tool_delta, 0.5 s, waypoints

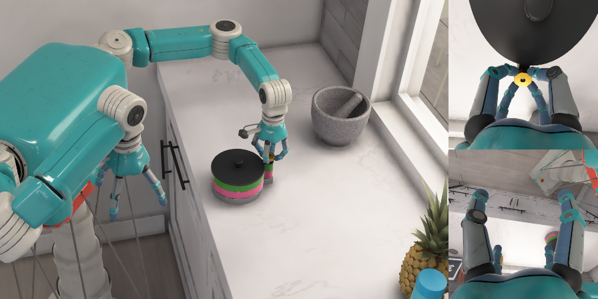R -171 923 928, 0 100 0, 35 0 94, 126, tips 0 -73 123, 72 0 123, 0 72 123, -72 0 123. L 153 1181 1338, 0 100 0, -94 0 34, 24, tips 0 18 122, 19 0 122, 0 -19 122, -19 0 122. Base. Camera 1284, 1 66 75, 100 -2 0

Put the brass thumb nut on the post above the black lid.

R500500500 L499500501500500575485t500494497i491500496m499510496r511501496 B500500500
